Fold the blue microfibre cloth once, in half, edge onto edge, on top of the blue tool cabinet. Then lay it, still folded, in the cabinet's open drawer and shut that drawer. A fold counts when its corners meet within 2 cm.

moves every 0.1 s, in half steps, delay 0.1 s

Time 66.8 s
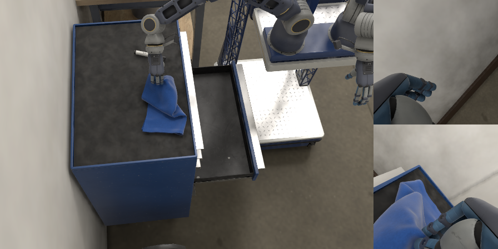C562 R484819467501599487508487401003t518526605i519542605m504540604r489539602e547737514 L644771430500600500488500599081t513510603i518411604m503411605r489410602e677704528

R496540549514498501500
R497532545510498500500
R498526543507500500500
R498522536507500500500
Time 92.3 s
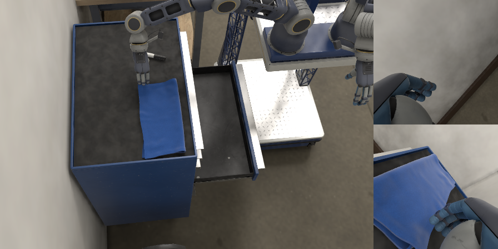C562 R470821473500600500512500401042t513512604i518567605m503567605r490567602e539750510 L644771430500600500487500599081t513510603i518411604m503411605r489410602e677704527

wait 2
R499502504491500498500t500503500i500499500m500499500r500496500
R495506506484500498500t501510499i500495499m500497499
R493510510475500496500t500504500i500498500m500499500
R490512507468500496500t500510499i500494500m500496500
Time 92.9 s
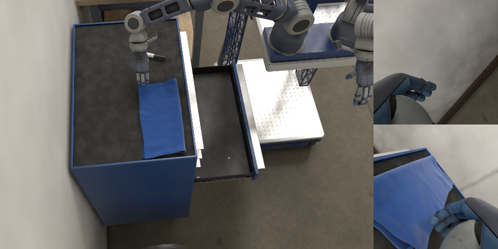C562 R469822473501600492512492401035t513517604i518564605m503565605r490564602e537753514 L644771430500600500488500599081t513510603i518411604m503411605r489410602e677704527

R487514510465500496500t500501500i500499500m500499500
R487514510462500497500t500509498i500494499m500496499
R488514509462500497500t500495501i500501500m500499500
R490514507464500495500
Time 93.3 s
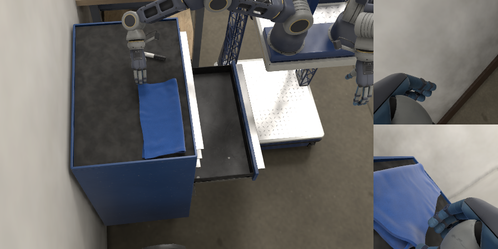C562 R466825474504595470512470405027t513522603i518561605m503563605r490563602e533759521 L644771430500600500487500599081t513510603i518411604m503411605r489410602e677704527

R492512507468500496500
R496510505474500498500
R496514502481500498500
R496520502488500499500
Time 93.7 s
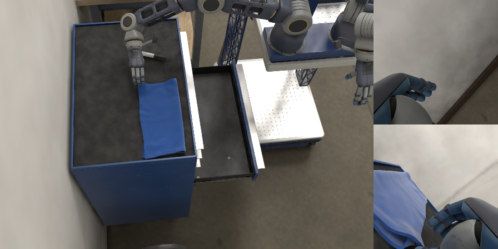C562 R465828474507586449511448415033t513517605i518562605m503562605r490563602e529769527 L644771430500600500488500599081t513510603i518411604m503411605r489410602e677704527

R498522496493500500500
R500518490496500499500
R501512486
R500502483
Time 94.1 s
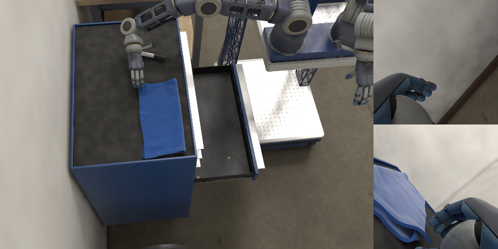C562 R464832473508582443510443419033t513517605i518562605m503562605r490563602e527775528 L644771430500600500488500599081t513510603i518411604m503411605r489410602e677704527

R503498480
R503496482
R503496492
hold
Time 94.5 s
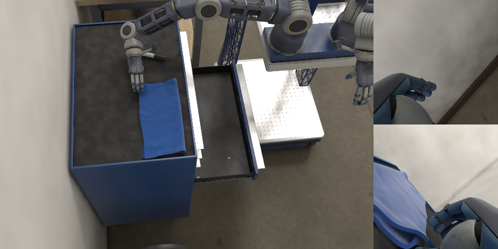C562 R464833468508582443510443419033t513517605i518562605m503562605r490563602e527776526 L644771430500600500488500599081t513510603i518411604m503411605r489410602e677704527

R502498501
hold
Rt500506500i500496500m500495500r500495500
hold
Ri500496500m500495500r500494500
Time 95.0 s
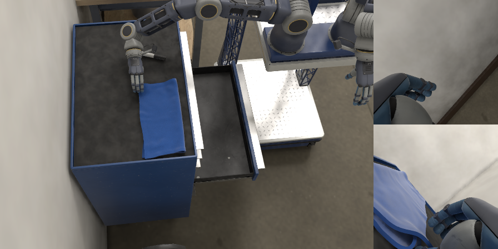C562 R464833468508582443510443419028t513519605i518560605m503560605r490561602e527775526 L644771430500600500487500599081t513510603i518411604m503411605r489410602e677704527

Rt500505500i500496500m500495500r500494500
Rt500504500i500496500m500495500r500494500
Rt500504500i500496500m500495500r500494500
Rt500505500i500496500m500495500r500494500
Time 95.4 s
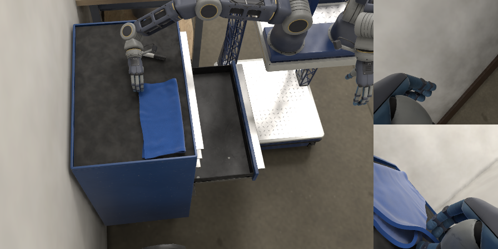C562 R464833468508582443510443419017t513525605i518555605m503554605r490553603e527775526 L644771430500600500487500599081t513510603i518411604m503411605r489410602e677704527

Rt500505500i500496500m500495500r500494500
Rt499505500i500495500m500495500r500494500
Rt499505500i500495500m500495500r500494500
Rt500505500i500495500m500495500r500494499
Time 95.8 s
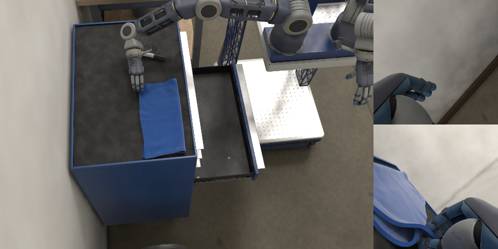C562 R464833468508582443510443419006t513531605i518550605m503548605r490546603e527775526 L644771430500600500487500599081t513510603i518411604m503411605r489410602e677704527

Rt500506500i500495500m500495500r500494499
R500496503t500507500i500494500m500494500r500495500
Rt500508499i500493499m500494499
Rt501505499i500492498m500493499
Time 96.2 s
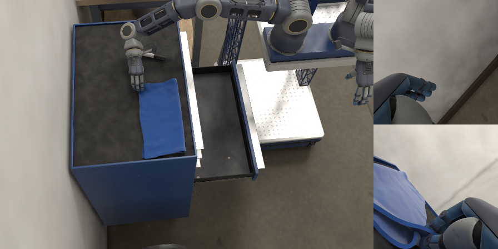C562 R464833468508582443510443419001t512532606i518547607m503544607r490539602e527775526 L644771430500600500487500599081t513510603i518411604m503411605r489410602e677704527

R503496502t501510497i499495498m501496498
Rt502519495i499492497m501494497
R500496503t503526492i498489496m501493496
R499496504t503527490i498487495m501492495
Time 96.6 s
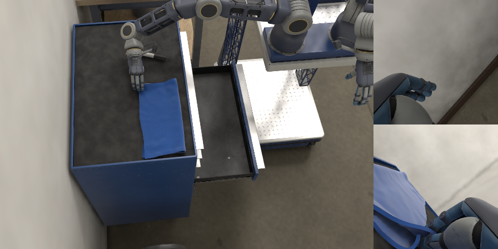C562 R464832468508582443510443419000t511533606i518545606m503543607r490538603e528775526 L644771430500600500488500599081t513510603i518411604m503411605r489410602e677704527

hold
R500496503
hold
hold
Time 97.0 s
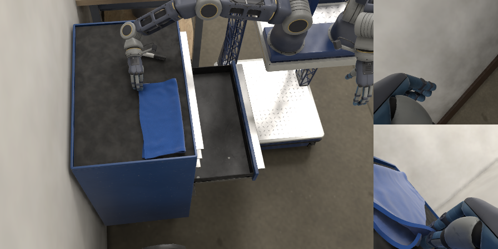C562 R464832468508582443510443419000t511534606i515546606m504544607r490538602e527775526 L644771430500600500488500599081t513510603i518411604m503411605r489410602e677704527

hold
R507486498
R508472493
R509464492
R510466490
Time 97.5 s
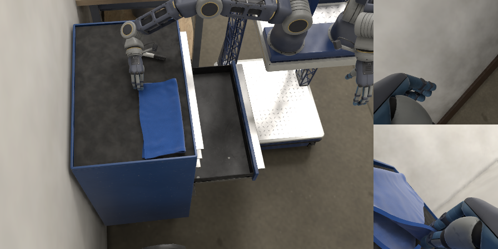C562 R465829467508582443510443419000t511534606i515546606m504544607r490538602e528771526 L644771430500600500487500599081t513510603i518411604m503411605r489410602e677704527

R509466492
R508470493
R505480496
hold
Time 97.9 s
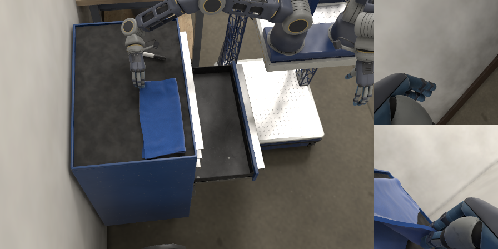C562 R467822465508582443510443419000t511534606i515546606m504544607r490538602e530766525 L644771430500600500488500599081t513510603i518411604m503411605r489410602e677704527

hold
hold
R504516505
R505534506e495516496
R504542508e492524497
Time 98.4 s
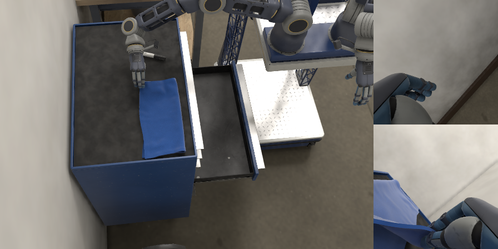C562 R467825465508582443510443419000t511534606i515546606m504544607r490538602e529767525 L644771430500600500487500599081t513510603i518411604m503411605r489410602e677704527

R503538510e490526500
R497528518
R496516519
R498506513
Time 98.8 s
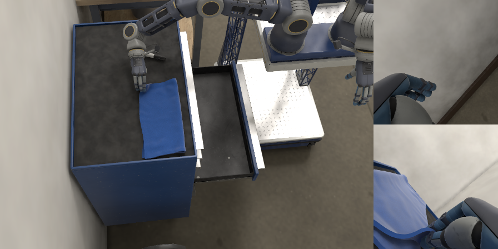C562 R467832467508582443510443419000t511534606i515546606m504544607r490538602e528772526 L644771430500600500488500599081t513510603i518411604m503411605r489410602e677704528

R501500506
hold
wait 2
R500496503t503516495i502491497m499497497r499505500
Rt502499499i502505500m499507499r499516502
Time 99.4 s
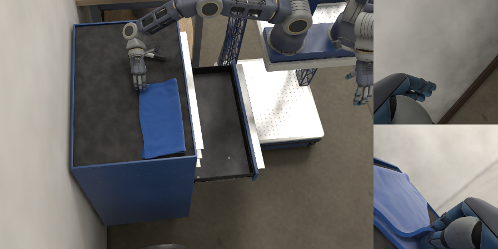C562 R466833468508582443510443419000t511534606i516546607m504544607r490539602e528772526 L644771430500600500488500599081t513510603i518411604m503411605r489410602e677704528

R500496503t501488499i502511499m500513499r499516501
Rt501485498i500512499m500513499r500516500
Ri500509499r501507499
Rt500494499i500503499m500503499r501504499
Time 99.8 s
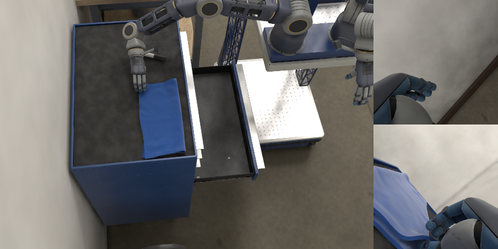C562 R466833468508582443510443419021t513524605i518557606m503557605r489557603e528772526 L644771430500600500488500599081t513510603i518411604m503411605r489410602e677704528

hold
Rm500499500
R499498502
R498496503
R499496504
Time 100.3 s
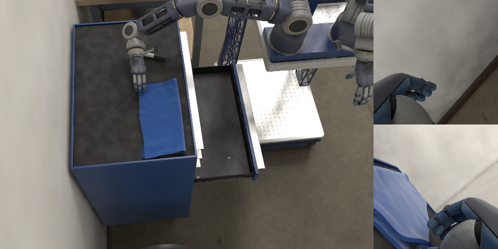C562 R466833468508582443510443419025t513520604i518558605m503558605r490559602e528773526 L644771430500600500487500599081t513510603i518411604m503411605r489410602e677704528

R500496507
R494498515
R488498526
R487496530
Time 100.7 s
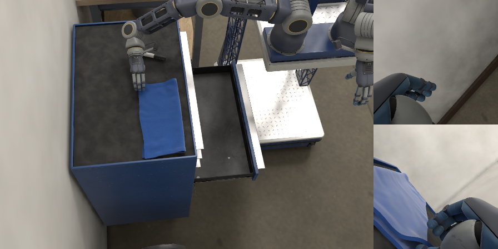C562 R465833470508582443510443419025t513520604i518558605m503558605r490559602e528775527 L644771430500600500488500599081t513510603i518411604m503411605r489410602e677704527

R490490527502500501500
R496486519509500502500
R502478511518500503500
R508468506525500504500
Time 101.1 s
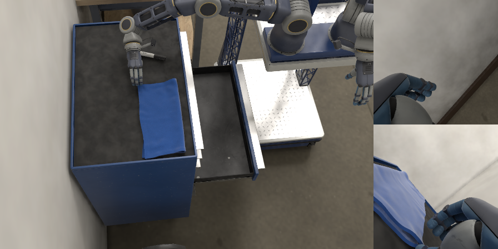C562 R463831475507584446510445417025t513520604i518558605m503558605r490559602e528775528 L644771430500600500487500599081t513510603i518411604m503411605r489410602e677704528

R514462505532500504500
R518464506536500505500
R522470501538500503500
R521476498535500504500
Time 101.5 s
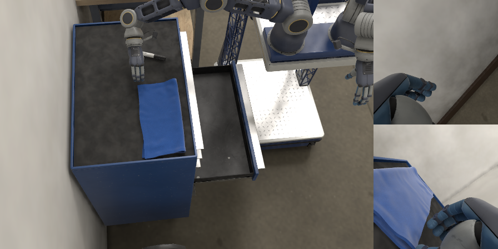C562 R465825476504594465512465407025t513520604i518558605m503558605r490559602e532761523 L644771430500600500488500599081t513510603i518411604m503411605r489410602e677704527

R520482497532500504500
R517486498526500502500
R513488500519498502500
R508492503512498501500
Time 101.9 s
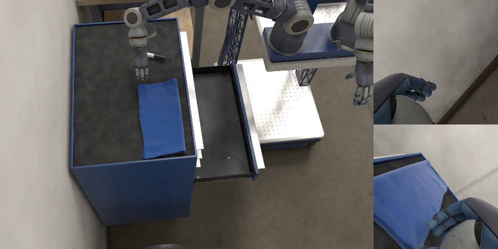C562 R469821476502599488512488402025t513520604i518558605m503558605r490559602e537751516 L644771430500600500488500599081t513510603i518411604m503411605r489410602e677704527

R503494502504500501500
hold
hold
R500498483504502501500
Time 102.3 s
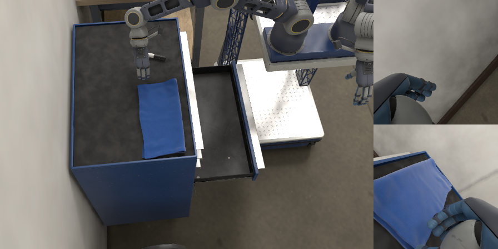C562 R470820477501600493513493401025t513520604i518558605m503558605r490559602e539750514 L644771430500600500487500599081t513510603i518411604m503411605r489410602e677704528

R498496466509504502500
R498496459509504502500
R498496466507504500500
R500496480
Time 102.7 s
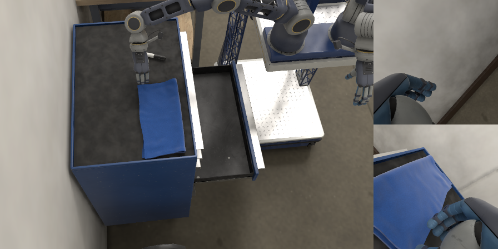C562 R469820471501600498511498401025t513520604i518558605m503558605r490559602e539750510 L644771430500600500488500599081t513510603i518411604m503411605r489410602e677704527

R501498496502502501500
hold
hold
R506498482t500493500i500507500m500508500r500507500
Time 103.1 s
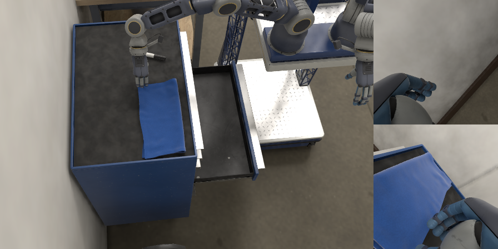C562 R469820468500600500509500400025t513520604i518558605m503558605r490559602e540751508 L644771430500600500488500599081t513510603i518411604m503411605r489410602e677704528

R512498457497500500500t500492500i500509500m500509500r500508500
R520502433
R523504420497502500500
R524504408496502499500
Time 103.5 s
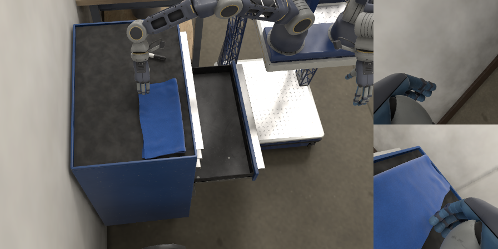C562 R472821457500600499509499400041t513513604i518566605m503566605r490566602e542751502 L644771430500600500487500599081t513510603i518411604m503411605r489410602e677704528

R522502404496502499500e511518448
R521506406497502500500
R524510408497502500500
R527510408496502499500
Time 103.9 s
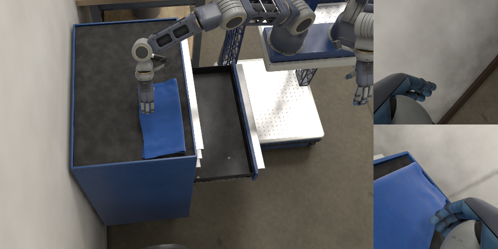C562 R477822437500600497507497400042t513512604i518567605m503567605r490567602e544755492 L644771430500600500488500599081t513510603i518411604m503411605r489410602e677704528

R529506407496502499500
R527502413496502502500
R524502421496502502500
R518500436
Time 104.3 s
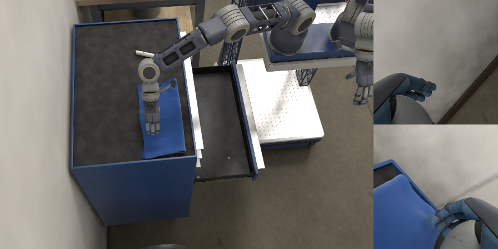C562 R482824419501600494506494400042t513512604i518567605m503567605r490567602e546759485 L644771430500600500487500599081t513510603i518411604m503411605r489410602e677704528

R513500452
R506498475498500499500
hold
hold
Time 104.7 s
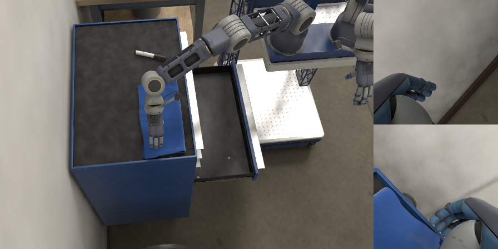C562 R485824408501600493505493400042t513512604i518567605m503567605r490567602e547765480 L644771430500600500488500599081t513510603i518411604m503411605r489410602e677704528

hold
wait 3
R499498504
hold
hold
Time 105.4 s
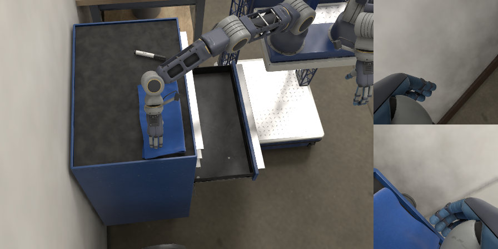C562 R485825408501600493505493400042t513512604i518567605m503567605r490567602e547765480 L644771430500600500488500599081t513510603i518411604m503411605r489410602e677704528

hold
R502506501502500501500
R503522500504500501500
R503534500507500500500
R501536498507500500500
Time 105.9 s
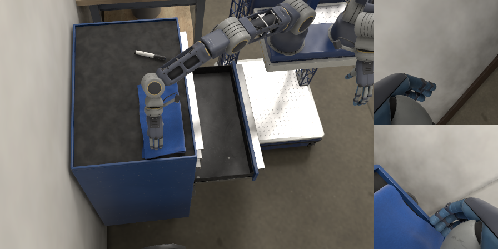C562 R485828408501600495505495400042t513512604i518567605m503567605r490567602e547766480 L644771430500600500488500599081t513510603i518411604m503411605r489410602e677704528

R500532500
R502528501
R500520503
R500510503
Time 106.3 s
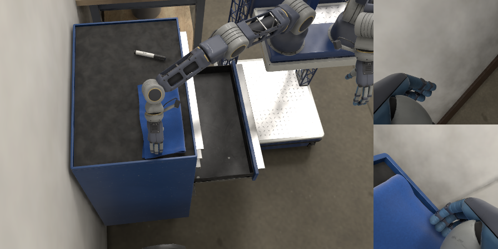C562 R485835408501600498506498400042t513512604i518567605m503566605r490567602e546772478 L644771430500600500488500599081t513510603i518411604m503411605r489410602e677704528

R500508503t500500501i500500501
hold
hold
R502506504m500501501
hold
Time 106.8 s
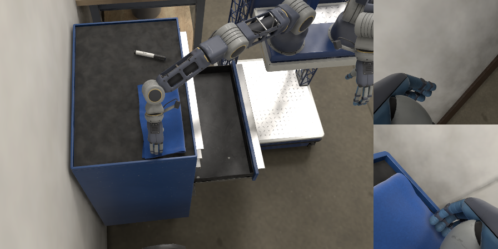C562 R485835408500600498505498400042t513512605i518566606m503566605r490567602e546772478 L644771430500600500487500599081t513510603i518411604m503411605r489410602e677704527

hold
Rt500505500i500495500m500495500r500495500
R502506501
Ri500494500m500495500r500495500
R501506498t500505500i500494500m500495500r500494500
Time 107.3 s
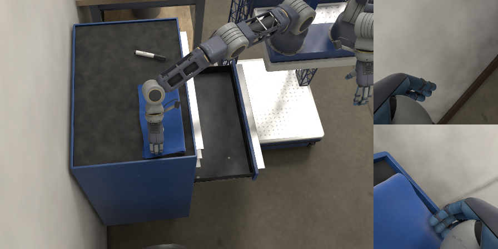C562 R485835407500600498505497400037t513513605i518563606m503563605r490563603e546772478 L644771430500600500487500599081t513510603i518411604m503411605r489410602e677704527

Rt500505500i500493500m500495500r500494500
R501506498t500506499i500493499m500495500r500494500
Rt500506499i500493499m500495500r500494500
R503506500t500506500i500494500m500495501r500494500
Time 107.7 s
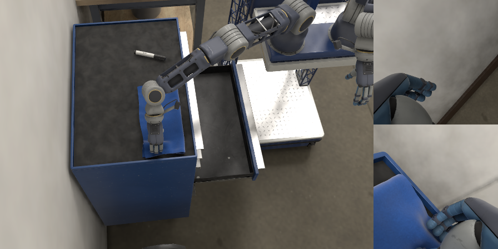C562 R485835406500600498506498400028t512517605i518557606m503557605r490557603e546773478 L644771430500600500488500599081t513510603i518411604m503411605r489410602e677704527

R503506500m500496500r500494500
R501506498t500505500i500495500m500495500r500494499
Rt500506500i500494500m500495500r500494499
R502508501t500507500i500494500r500494500
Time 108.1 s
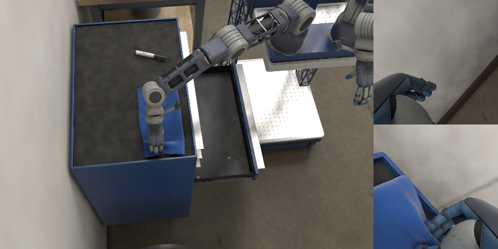C562 R485835405500600497505497400017t512521605i518550606m503550605r490549602e546774477 L644771430500600500488500599081t513510603i518411604m503411605r489410602e677704528

Rt500507499i500493499m500495500r500495500
Rt500508499i500493499m500495500r500495500
Rt501503499i500493498m500495500r500494500
Ri500498499m500495500
